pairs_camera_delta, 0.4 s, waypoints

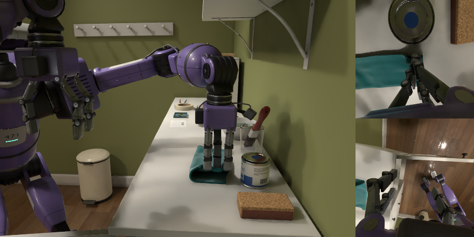R -252 20 554, 1 97 25, -100 -1 8, 100. L 108 120 715, 1 97 26, -5 26 -97, 0. Camera 348, -1 -97 -25

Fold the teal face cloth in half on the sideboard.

R: position x=+0 y=+0 z=+0 rotation rx=+0.1 ry=+0.0 rz=-0.1 | L: position x=-16 y=+9 z=-2 rotation rx=-0.1 ry=+0.0 rz=+0.0 grip=+4
